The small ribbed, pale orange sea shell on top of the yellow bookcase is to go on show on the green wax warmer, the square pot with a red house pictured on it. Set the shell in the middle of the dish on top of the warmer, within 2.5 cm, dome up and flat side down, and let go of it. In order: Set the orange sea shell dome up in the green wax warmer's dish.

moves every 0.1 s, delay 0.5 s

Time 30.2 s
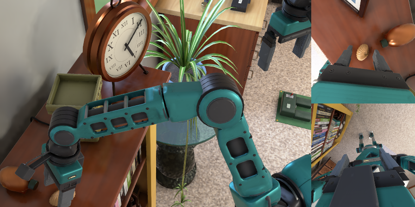C548 R573641411500600500590500543094e638621417 L441689351475595484445499584062e527623364

L500504500
L500506500
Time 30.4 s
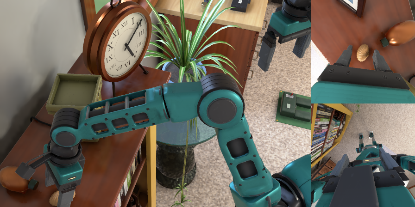C548 R573641411500600500590500543094e638621417 L441689351474595484447500585062e528623364

L500506500
L500506500
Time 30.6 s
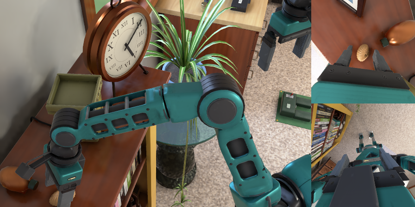C548 R573641411500600500590500543094e638621417 L441689351474595484447500585062e528623364

L499506500
L499506501
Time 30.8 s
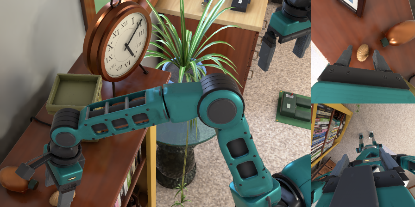C548 R573641411500600500590500543094e638621417 L441690351474595484447500585062e528623364

L500506500
L500505500
